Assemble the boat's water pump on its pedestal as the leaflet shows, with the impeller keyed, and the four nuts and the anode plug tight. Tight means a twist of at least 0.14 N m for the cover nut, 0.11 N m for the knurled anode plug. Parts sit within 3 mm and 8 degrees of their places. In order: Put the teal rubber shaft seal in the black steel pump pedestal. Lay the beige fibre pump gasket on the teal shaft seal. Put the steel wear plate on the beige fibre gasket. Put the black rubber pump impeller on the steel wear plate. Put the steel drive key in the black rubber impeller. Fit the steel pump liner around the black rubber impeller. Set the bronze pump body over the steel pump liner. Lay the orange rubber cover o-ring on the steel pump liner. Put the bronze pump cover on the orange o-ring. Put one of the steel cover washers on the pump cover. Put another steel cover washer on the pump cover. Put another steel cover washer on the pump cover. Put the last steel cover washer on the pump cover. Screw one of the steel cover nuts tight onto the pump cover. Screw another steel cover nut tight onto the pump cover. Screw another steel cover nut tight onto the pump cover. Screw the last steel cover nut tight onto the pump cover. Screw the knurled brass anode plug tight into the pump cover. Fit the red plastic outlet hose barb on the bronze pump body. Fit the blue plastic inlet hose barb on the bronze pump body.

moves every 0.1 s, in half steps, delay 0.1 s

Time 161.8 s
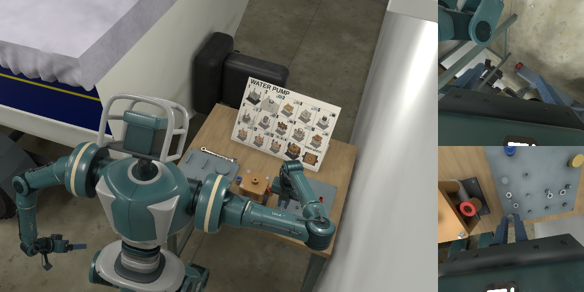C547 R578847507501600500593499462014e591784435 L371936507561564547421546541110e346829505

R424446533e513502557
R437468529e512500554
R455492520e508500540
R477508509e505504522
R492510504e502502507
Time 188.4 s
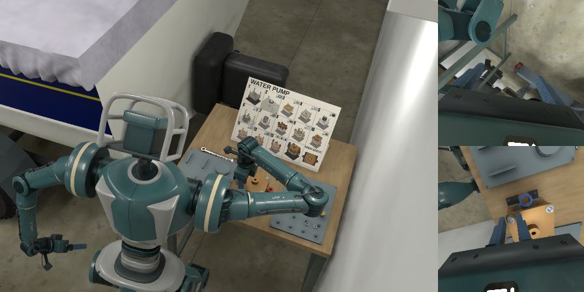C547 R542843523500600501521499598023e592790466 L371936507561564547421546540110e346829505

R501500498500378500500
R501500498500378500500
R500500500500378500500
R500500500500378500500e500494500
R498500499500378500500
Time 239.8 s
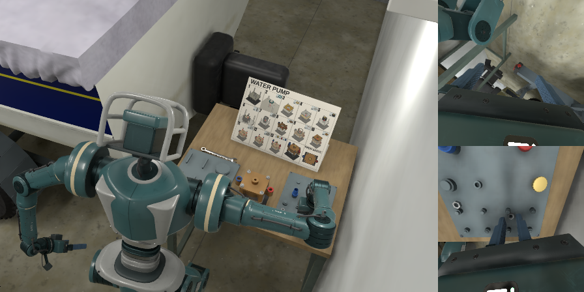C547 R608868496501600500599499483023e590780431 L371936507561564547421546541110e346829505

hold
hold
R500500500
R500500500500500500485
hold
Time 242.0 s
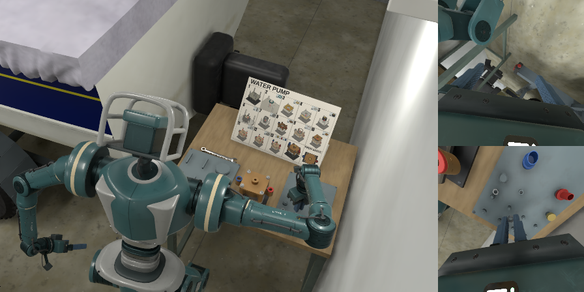C547 R594852507501600501578499563012e591782434 L371937507561564547421546541110e346829505

R436460546499390502500
R435462548500390500500
R437464549500390500500
R439470546500390500500
R440474544499390502500
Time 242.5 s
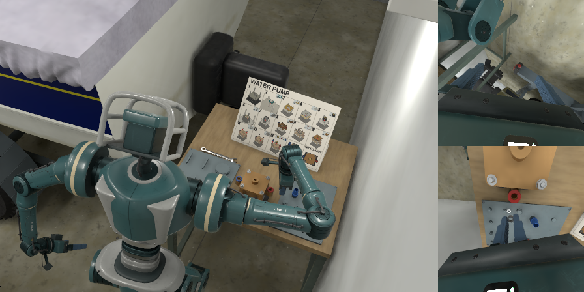C547 R577842519500600501488499599012e593787447 L371936507561564547421546541110e346829505

R441476547499388502500e503512565
R438478550500390500500e499510574
R440484551500390500500e496510574
R441494550500390500500
R444500550502392501500
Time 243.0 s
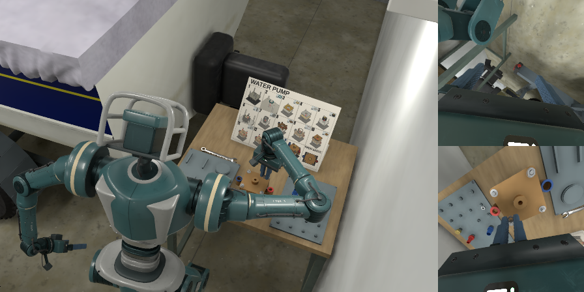C547 R561836532499600500409500541012e592791466 L371937507561564547421546540110e346829505

R445506545500398500500
R458510535500420500500
R472512524500446500500
R487510513502472501500
R496506505
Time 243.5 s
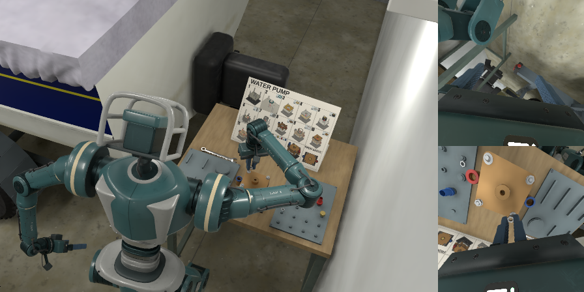C547 R550838541500600499405499470012e589794478 L371936507561564547421546541110e346829505

R500504500
R500504497
R500506497
hold
R500502500
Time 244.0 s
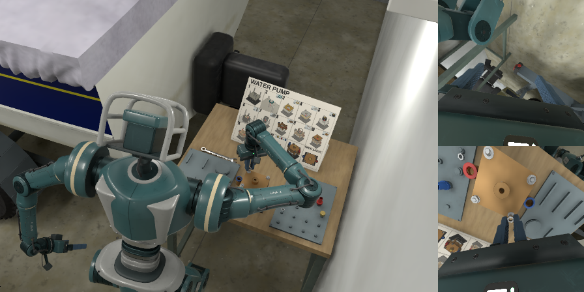C547 R550840541499600500405499469012e589794477 L371936507561564547421546541110e346829505

hold
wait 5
R499502502
R499506502
R499512502
R502516501
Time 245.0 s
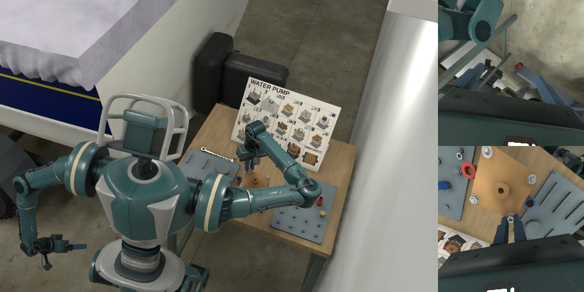C547 R550841541499600500405499469012e589794478 L371936507561564547421546541110e346829505

R500512500
R502506501500508500500
R502506501500548500500
R502506501500592500500
R502506501500616500500
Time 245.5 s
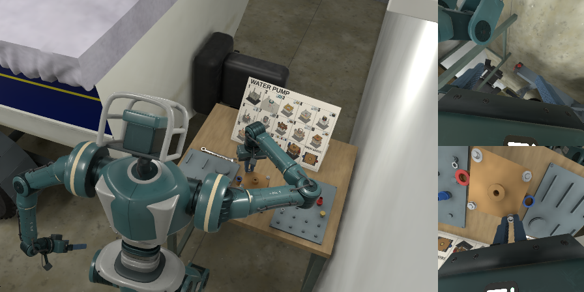C547 R550842541499600500400499502012e589795478 L371937507561564547421546541110e346829505

R502506501500622500500e500500500
R503506500500622500500
R503506500500622500500
R501504498500622500500
R501504498500622500500
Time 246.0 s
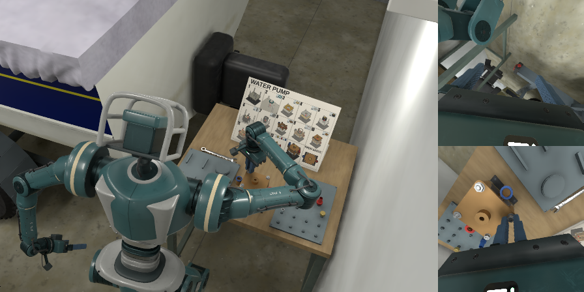C547 R550842541500600500457500590012e589796477 L371937507561564547421546541110e346829505

R501504498500622500500
R501504498500622500500
R500504497501622498500
R500504497501622498500e502500494
R500504497500622500500
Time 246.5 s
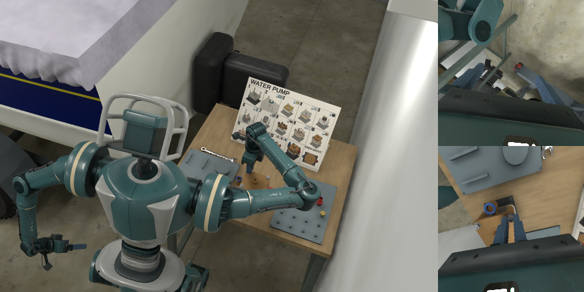C547 R550842541500600501561499579012e589797477 L371937507561564547421546541110e346829505

R497504497500622500500
R497504497500622500500
R496506499500622500500
R497506500500622500500
R497506500500622500500
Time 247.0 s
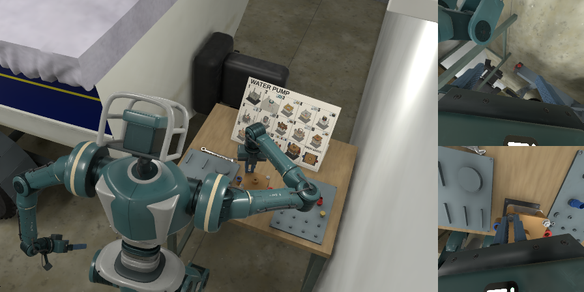C547 R550842540501600500598499480012e589798477 L371936507561564547421546541110e346829505

R497506500500622500500
R497504500500622500500e500502500
R499504502500622500500
R499504502499622502500
R499504502499622502500
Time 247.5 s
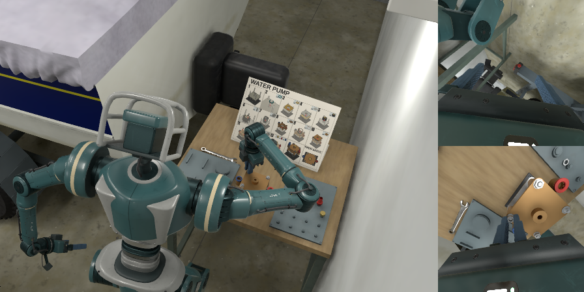C547 R550842540501600499526499403012e588800477 L371937507561564547421546541110e346829505

R497504503500622500500
R500504503500622500500
R500502503500614500500
R499502502500572500500
hold
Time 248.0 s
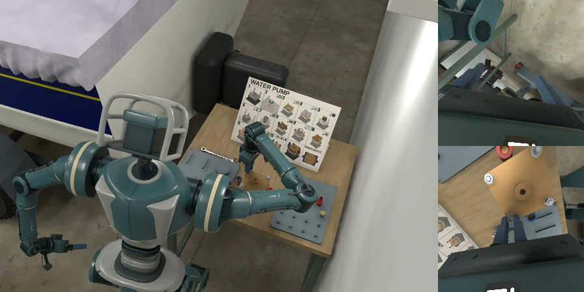C547 R550842541500600499435499424012e588802478 L371936507561564547421546541110e346829505

R500502500500504500500
hold
R500502500500500500514
R500502500500500500511
hold
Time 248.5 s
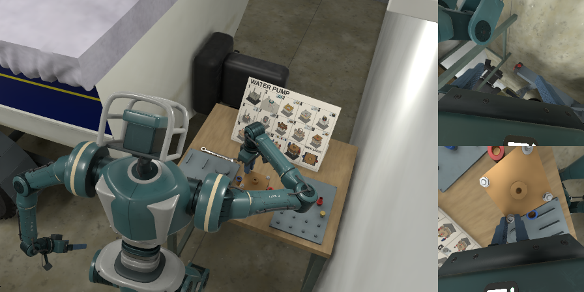C547 R550842541500600499433499425024e588802478 L371936507561564547421546541110e346829505

hold
R500500500500492500500
R501500498500450500500
R504500498500406500500e506488492
R504500498499384502500
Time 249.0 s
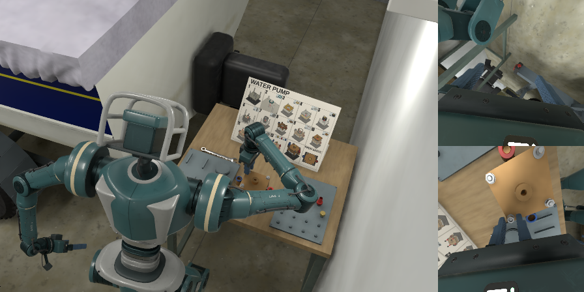C547 R550842541500600499463499407023e588801477 L371936507561564547421546541110e346829505

R501500498499378502500
R500500500500378500500
R500500500500378500500
R500500500500378500500
R500498500502378501500
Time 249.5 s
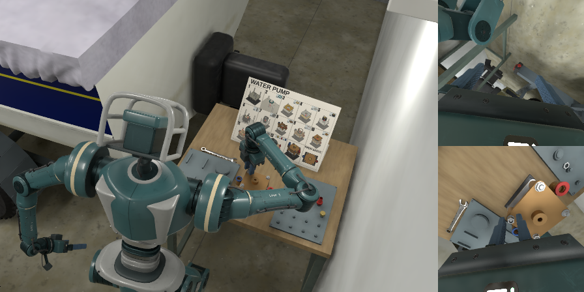C547 R550842541501600499567499426023e588799477 L371936507561564547421546541110e346829505

R500498500502378501500
R500500500500378500500
R500500497500378500500e502486501
R500500497500378500500
R500500500500378500500
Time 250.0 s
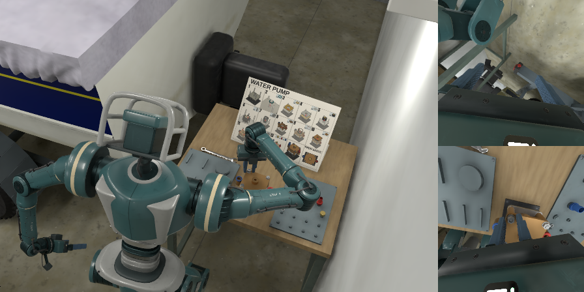C547 R550842541501600500596499529023e589797477 L371936507561564547421546541110e346829505

R499502502500378500500
R500500503500378500500
R500500500500378500500
R500500500500378500500
R500500500500378500500
